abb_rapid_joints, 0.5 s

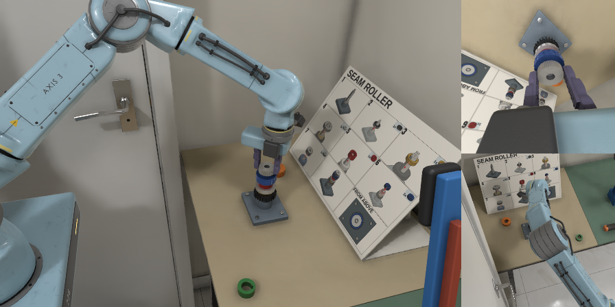R joints -34 53 -40 83 18 68 96, 643 112 137, 0 0 -100, -77 64 0, 36. Torso joints 542. Base. Camera 384 -504 668, 20 78 -60, 97 -24 0
MoveAbsJ [-33.6,52.7,-40.0,83.2,18.4,67.9,95.8], vmax, fine, tool0;
g_MoveTo 36.1;
Set_torso [542.1];
Set_base [0.0,0.0,0.0];

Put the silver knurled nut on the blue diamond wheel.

MoveAbsJ [-35.5,53.8,-43.4,83.8,21.2,69.1,105.4], vmax, fine, tool0;
g_MoveTo 0.4;
Set_base [0.0,-0.1,0.0];
